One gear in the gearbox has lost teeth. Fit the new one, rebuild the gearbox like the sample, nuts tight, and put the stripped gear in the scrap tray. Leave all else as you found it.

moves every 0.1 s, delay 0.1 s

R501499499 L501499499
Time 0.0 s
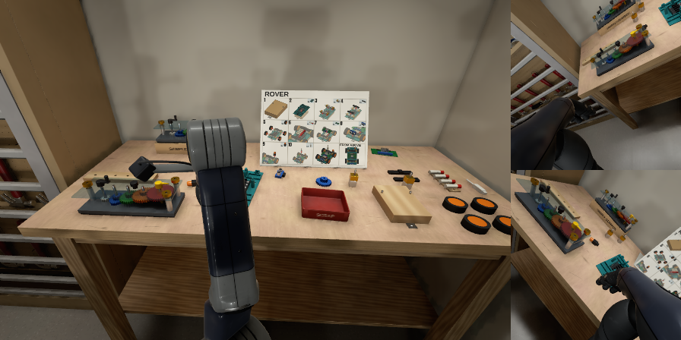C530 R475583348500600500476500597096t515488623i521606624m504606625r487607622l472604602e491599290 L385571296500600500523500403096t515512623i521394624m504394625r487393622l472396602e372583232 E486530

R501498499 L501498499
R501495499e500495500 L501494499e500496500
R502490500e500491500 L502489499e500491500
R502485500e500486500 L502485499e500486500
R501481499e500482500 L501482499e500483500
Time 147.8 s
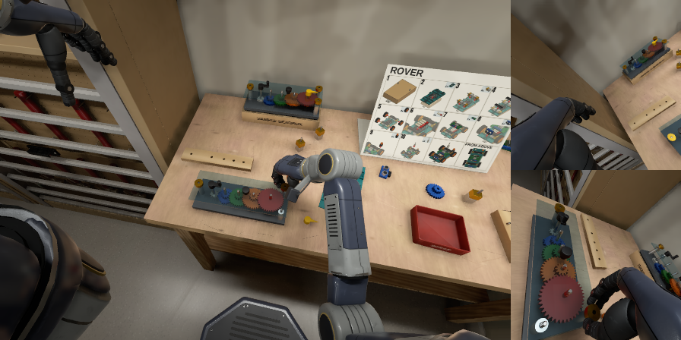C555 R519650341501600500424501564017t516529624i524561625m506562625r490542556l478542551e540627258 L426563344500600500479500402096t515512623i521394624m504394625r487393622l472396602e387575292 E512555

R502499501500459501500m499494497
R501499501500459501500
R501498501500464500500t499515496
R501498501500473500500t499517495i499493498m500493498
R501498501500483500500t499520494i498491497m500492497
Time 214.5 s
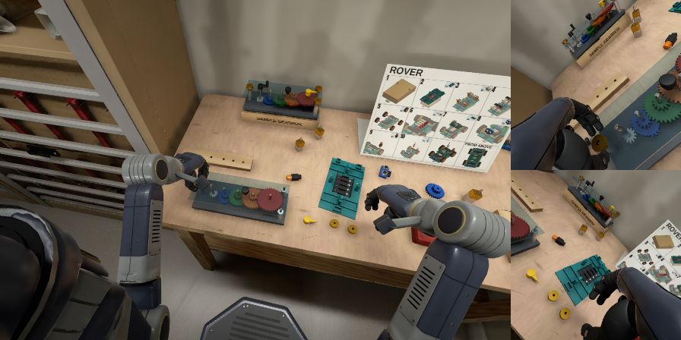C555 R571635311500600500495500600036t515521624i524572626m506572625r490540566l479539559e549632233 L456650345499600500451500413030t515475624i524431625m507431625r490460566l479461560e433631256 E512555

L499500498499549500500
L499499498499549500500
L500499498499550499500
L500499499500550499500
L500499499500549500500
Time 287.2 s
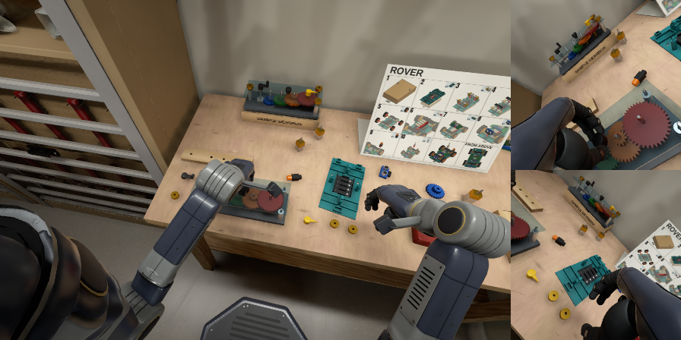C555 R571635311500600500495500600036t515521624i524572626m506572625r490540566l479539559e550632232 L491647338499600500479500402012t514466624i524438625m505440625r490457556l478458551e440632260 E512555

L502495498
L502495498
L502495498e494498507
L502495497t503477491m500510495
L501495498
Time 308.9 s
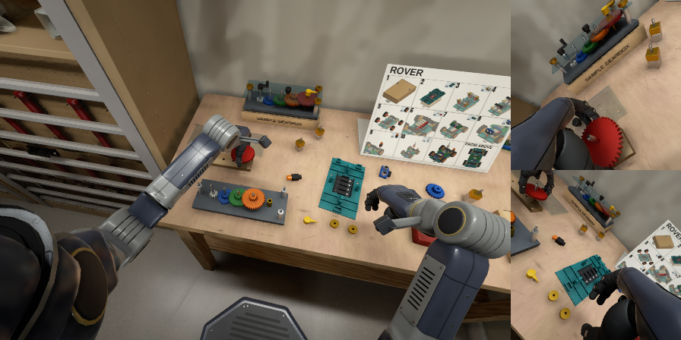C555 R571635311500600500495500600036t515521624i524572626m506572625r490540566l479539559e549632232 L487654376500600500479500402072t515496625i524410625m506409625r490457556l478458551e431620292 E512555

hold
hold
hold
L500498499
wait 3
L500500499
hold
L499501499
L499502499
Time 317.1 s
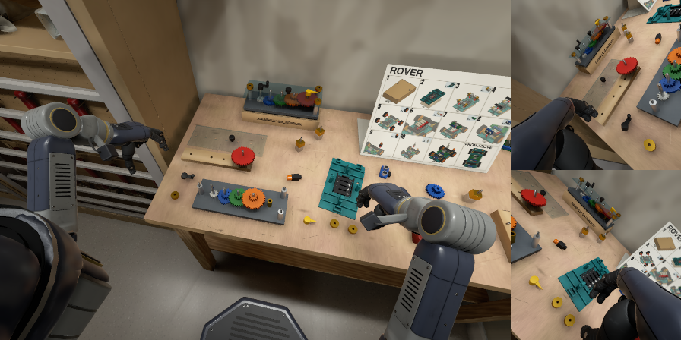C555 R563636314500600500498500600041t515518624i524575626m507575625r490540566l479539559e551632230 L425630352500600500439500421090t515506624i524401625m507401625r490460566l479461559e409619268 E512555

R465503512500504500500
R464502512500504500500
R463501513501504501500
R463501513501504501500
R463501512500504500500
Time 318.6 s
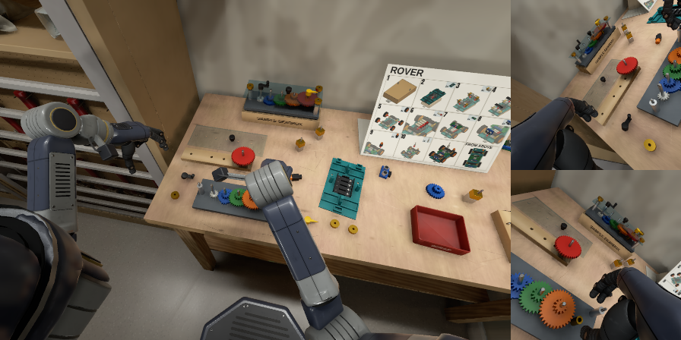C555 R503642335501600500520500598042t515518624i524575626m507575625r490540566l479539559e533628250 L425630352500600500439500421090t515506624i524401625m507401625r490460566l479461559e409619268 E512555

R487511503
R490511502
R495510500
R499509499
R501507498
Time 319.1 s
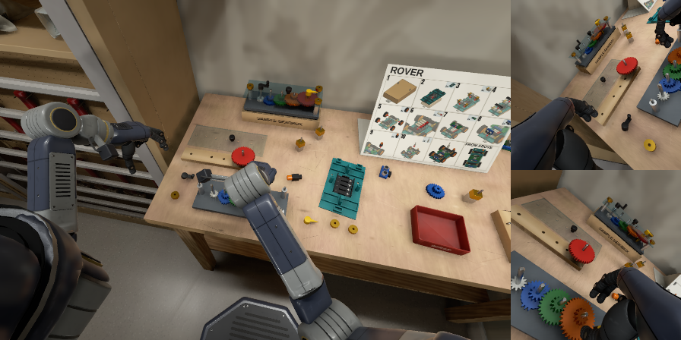C555 R497648337501600500520500598042t515518624i524575626m507575625r490540566l479539559e533628250 L425630352500600500439500421090t515506624i524401625m507401625r490460566l479461559e409619268 E512555

R501504498
R501502499
hold
hold
hold
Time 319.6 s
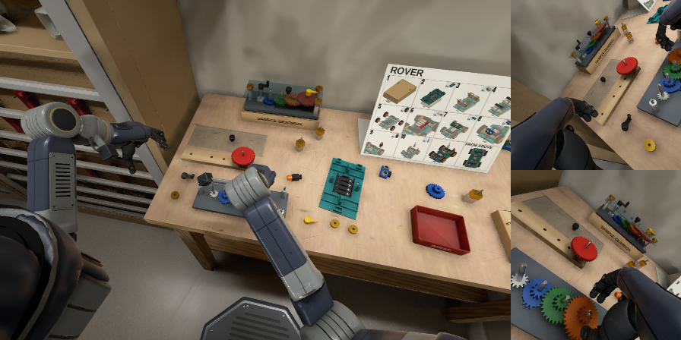C555 R497650337500600500520500598042t515518624i524575626m507575625r490540566l479539559e533628250 L425630352500600500439500421090t515506624i524401625m507401625r490460566l479461559e409619268 E512555

hold
hold
R501498499
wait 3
R500501499
R500503499
R500504498
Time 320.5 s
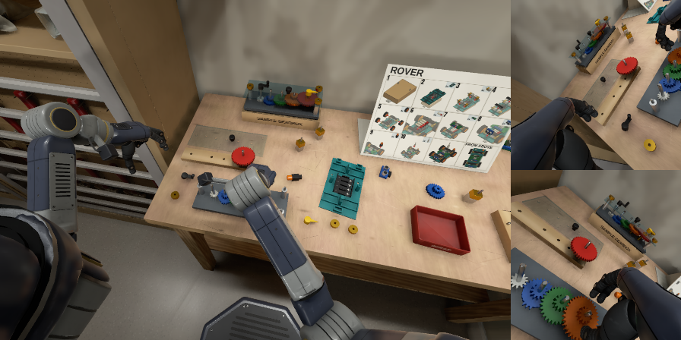C555 R497650337500600500520500598042t515518624i524575626m507575625r490540566l479539559e533628250 L425630352500600500439500421090t515506624i524401625m507401625r490460566l479461559e409619268 E512555

R501505498
R501506498
R502507499
R501507499
R501506499
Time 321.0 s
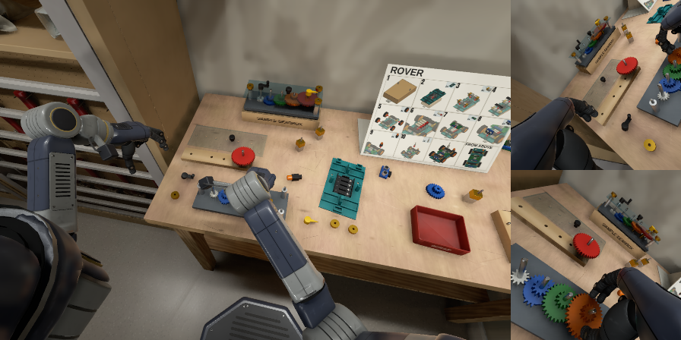C555 R497654337500600500520500598042t515518624i524575626m507575625r490540566l479539559e534628249 L425630352500600500439500421090t515506624i524401625m507401625r490460566l479461559e409619268 E512555

R500505499
R500503498
R501501498
hold
R501500499
hold
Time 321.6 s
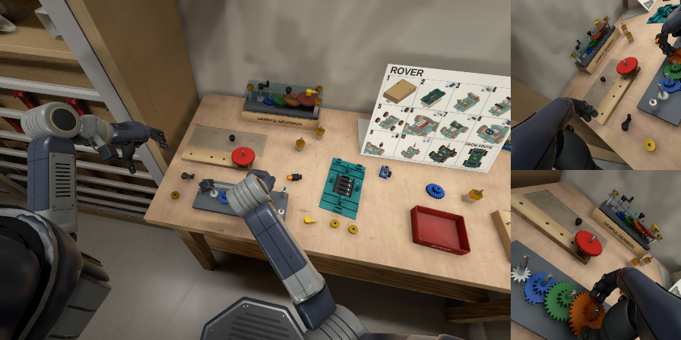C555 R497656336500600500520500598042t515518624i524575626m507575625r490540566l479539559e535629248 L425630352500600500439500421090t515506624i524401625m507401625r490460566l479461559e409619268 E512555

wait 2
Rt500509500i500491500m500491500
Rt500512500i500488500m500488500
Rt500503500i500497500m500497500
Rt501509498i499495498m500496498r500500499l500501499
Rt501516496i499492498m499493497r500500497l500500498
Rt502521494i499489497m499489496l500500497
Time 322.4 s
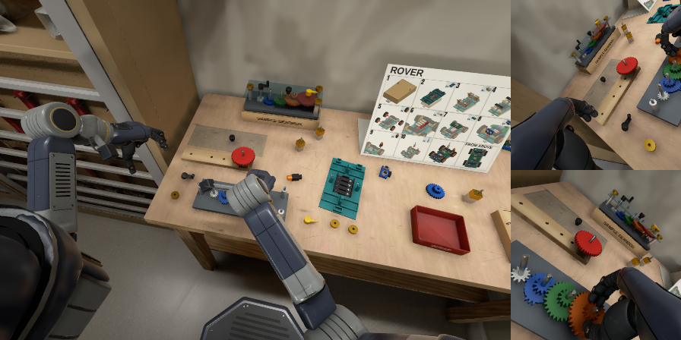C555 R497656336500600500520500598023t515528624i523566625m507566625r490540566l479539559e535629248 L425630352500600500439500421090t515506624i524401625m507401625r490460566l479461559e409619268 E512555

Rt502518495r500500497l500500497
Rm500492497r500500497
Rm500492498r500500497l501501498
Rr500500497l501501498
R501498499r500500497l500501498
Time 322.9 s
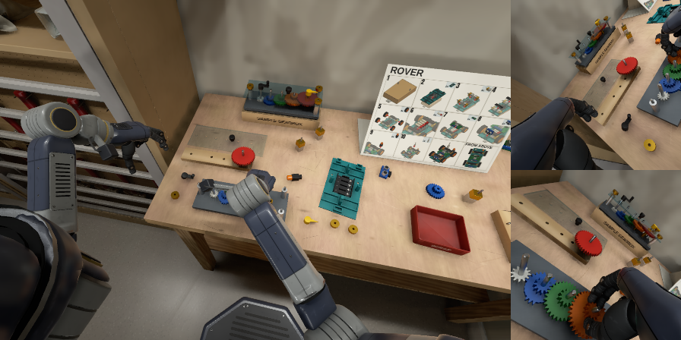C555 R497656336500600500520500598020t515530624i524565625m506565625r490540561l479540555e535629248 L425630352500600500439500421090t515506624i524401625m507401625r490460566l479461559e409619268 E512555

R500497499
R500497499r500501498l500500498
R500496499
R500496499
R501496500r499501499l500501499
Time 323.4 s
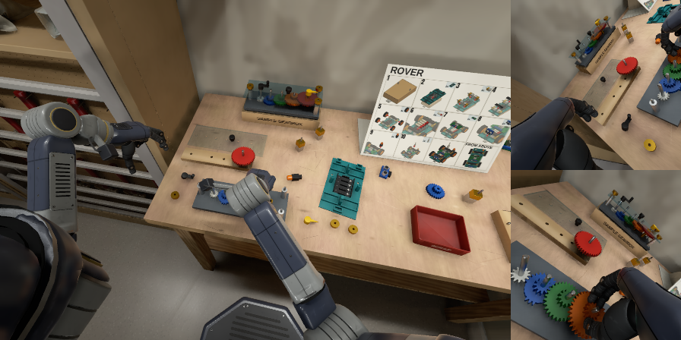C555 R497654336500600500520500598020t515530624i524565625m506565625r490541558l479540552e535628249 L425630352500600500439500421090t515506624i524401625m507401625r490460566l479461559e409619268 E512555

R501496499
R501495499
R500495499r500501499l500501499
hold
R501498499
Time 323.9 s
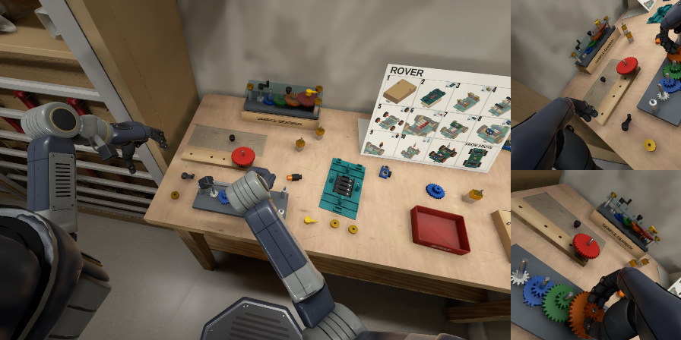C555 R497653337500600500520500598020t515530624i524565625m506564625r490542556l479542551e534628249 L425630352500600500439500421090t515506624i524401625m507401625r490460566l479461559e409619268 E512555

R501498499
hold
hold
R500498499
R500497498
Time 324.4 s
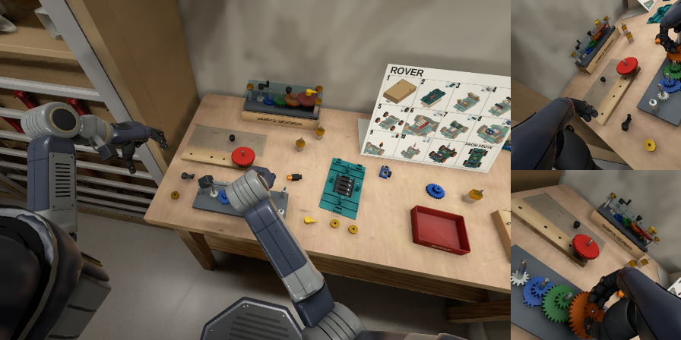C555 R497652337500600500520500598020t515530624i524565625m506564625r490542556l478542550e534628249 L425630352500600500439500421090t515506624i524401625m507401625r490460566l479461559e409619268 E512555

R500496498
R501495498
R501494499
R501494499
R501494499
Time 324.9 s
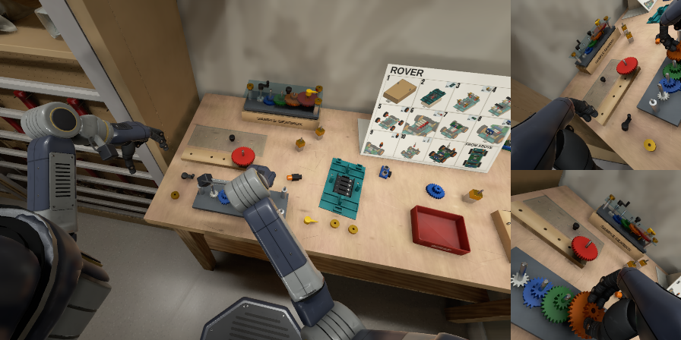C555 R497650336500600500520500598020t515530624i524565625m506565625r490542556l478542550e533628250 L425630352500600500439500421090t515506624i524401625m507401625r490460566l479461559e409619268 E512555

R500494499
R501494499
R501493498
R501491498
R500489499
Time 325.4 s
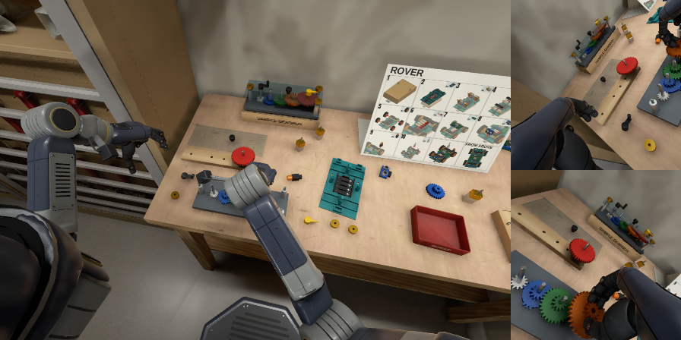C555 R497646336500600500520500598020t515530624i524565625m506565625r490542556l478542550e532627251 L425630352500600500439500421090t515506624i524401625m507401625r490460566l479461559e409619268 E512555

R501488499
R501489499500501500500
R501491499
R500493499
R500495499
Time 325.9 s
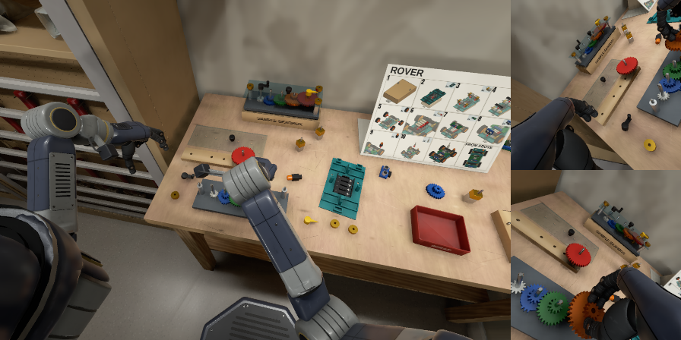C555 R497641336500600500521500598020t515530624i524565625m506565625r490542556l478542550e531626252 L425630352500600500439500421090t515506624i524401625m507401625r490460566l479461559e409619268 E512555

hold
hold
hold
R509500497
R519500494
R528500492
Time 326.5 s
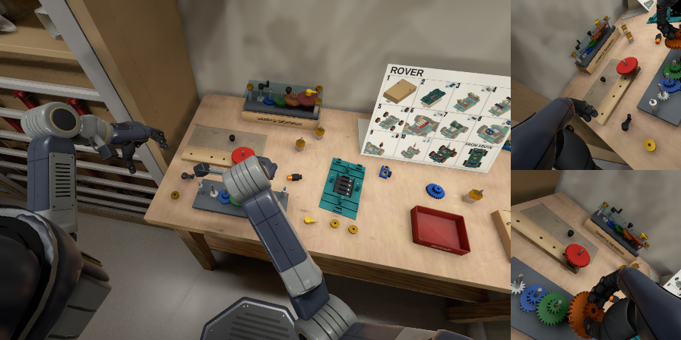C555 R500641336501600500521500598020t515530624i524565625m506564625r490542556l478542550e533627251 L425630352500600500439500421090t515506624i524401625m507401625r490460566l479461559e409619268 E512555

R535500491
R539501489t501518494i498490497m500492496r500501500
R542501488
R543500489
R542500489
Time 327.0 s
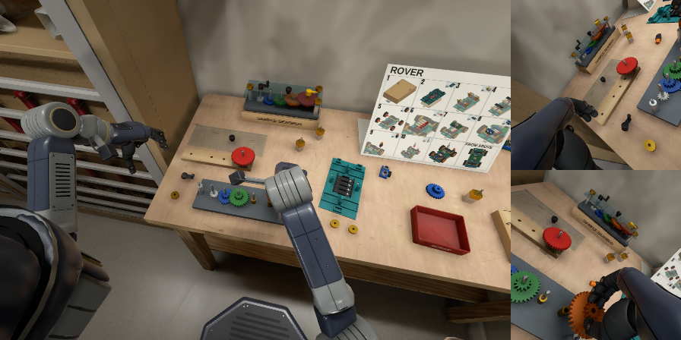C555 R520641331500600500521500598020t515530624i524565625m506564624r490543556l479542550e543631243 L425630352500600500439500421090t515506624i524401625m507401625r490460566l479461559e409619268 E512555

R541502488
R541505487
R540507487
R540507487
R541507486
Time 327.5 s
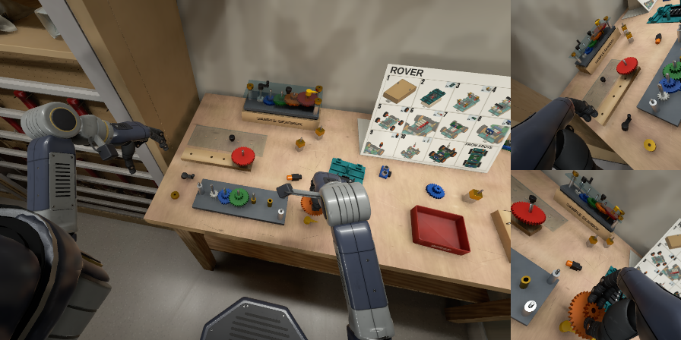C555 R542644324500600500521500598020t515530624i524565625m506565624r490543556l479542550e552632232 L425630352500600500439500421090t515506624i524401625m507401625r490460566l479461559e409619268 E512555

R541507486
R541506487
R541506488
R541507487
R540508487
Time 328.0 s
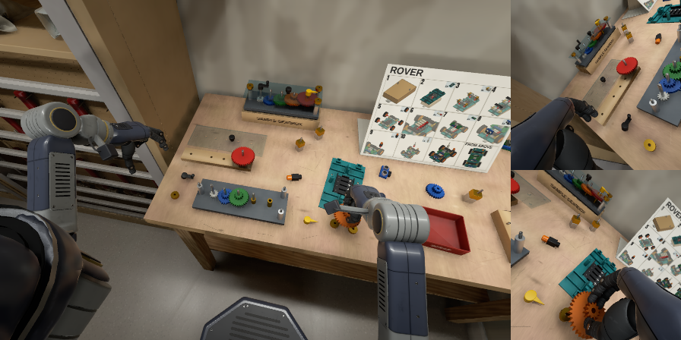C555 R565648318500600500521500598020t515530624i524565625m506565624r490543556l479542550e554632222 L425630352500600500439500421090t515506624i524401625m507401625r490460566l479461559e409619268 E512555

R536509488e501498492
R533511489
R527513492
R522515493
R519516493
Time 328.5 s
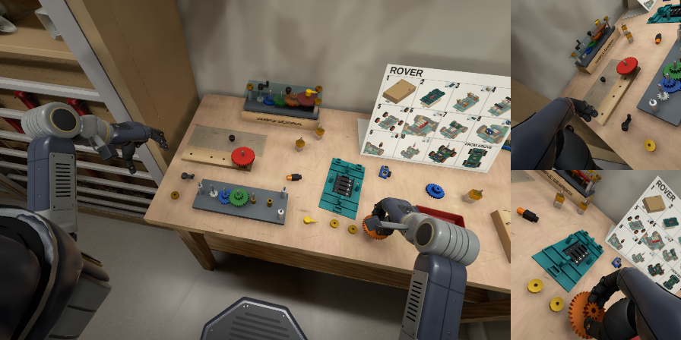C555 R583654312500600500521500598020t515530624i524565625m506565624r490543556l479542550e553631219 L425630353500600500439500421090t515506624i524401625m507401625r490460566l479461559e409619268 E512555

R517516494
R510514497
R503512498
R500510498
R500508499
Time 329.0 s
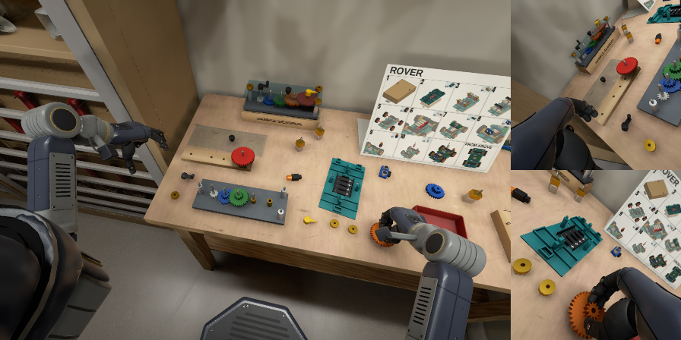C555 R589662311500600500521500598020t515530624i524565625m506565624r490543556l479542550e553630217 L425630352500600500439500421090t515506624i524401625m507401625r490460566l479461559e409619268 E512555

R499505499
R499503499
R500502499
hold
R500501498
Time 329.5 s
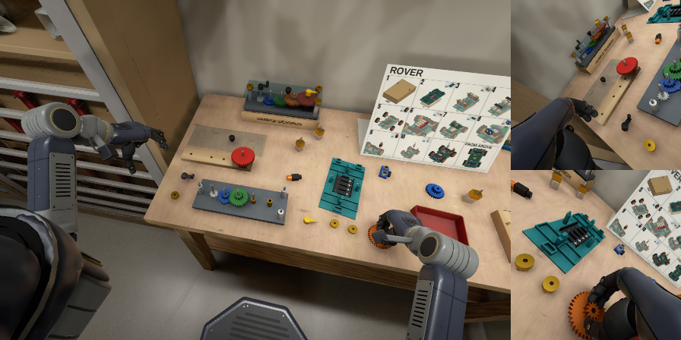C555 R589665311500600500521500598020t515530624i524565625m506565624r490543556l479542550e554630216 L425630353500600500439500421090t515506624i524401625m507401625r490460566l479461559e409619268 E512555

hold
hold
R501499499
Rt501513496i498492498m501494498
Rt500505499i499497499m500498499
Rt500499500i500501500m500501500
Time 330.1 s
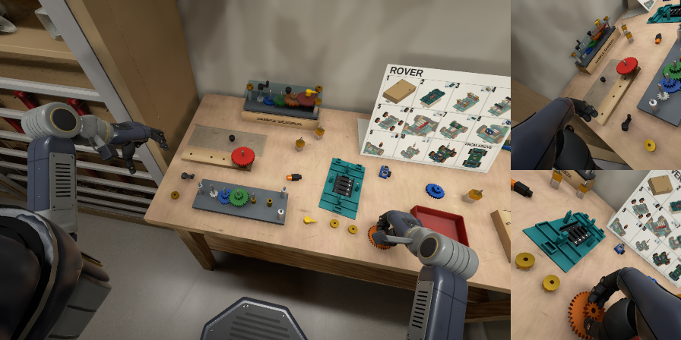C555 R589665310500600500521500598021t515529624i523565625m506565625r490543556l479542550e554630216 L425630353500600500439500421090t515506624i524401625m507401625r490460566l479461559e409619268 E512555

Rt500498500i501502500m499502500
Rt500497500i500503500m500503500
Rt500497500i500504500m500504500
Rt500493500i500506500m500506500r500498503l500498503
Ri500505500m500505500r500499503l500499503
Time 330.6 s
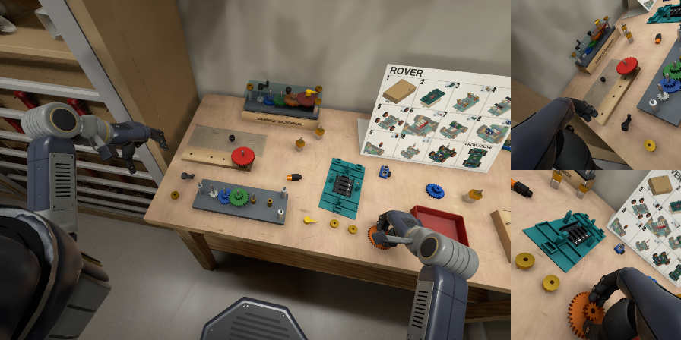C555 R589665310500600500521500598031t514524624i524570625m506570625r490543557l478541551e554630216 L425630353500600500439500421090t515506624i524401625m507401625r490460566l479461559e409619268 E512555

Ri500504500m500504500r500498507l501498506
Rr500500504l500499503
Rr500500504
Rr500500502l500500502
R500499499r500500502
Rt501499500r500499502l501500503
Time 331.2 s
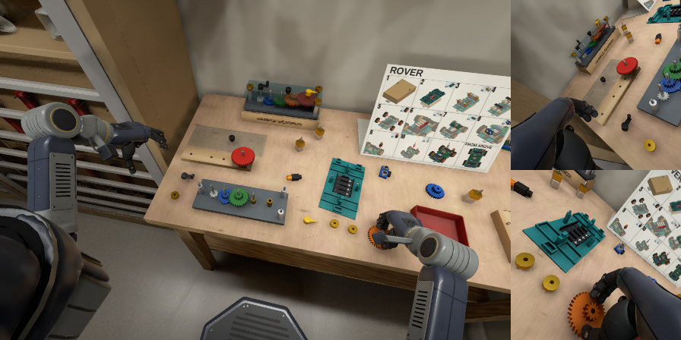C555 R589665310500600500521500598039t514520624i524574625m506574625r490541564l479539557e554630216 L425630353500600500439500421090t515506624i524401625m507401625r490460566l479461559e409619268 E512555

Rl500500502
hold
Rr500500501
R500499499
R500496500
R500492500
R500488499
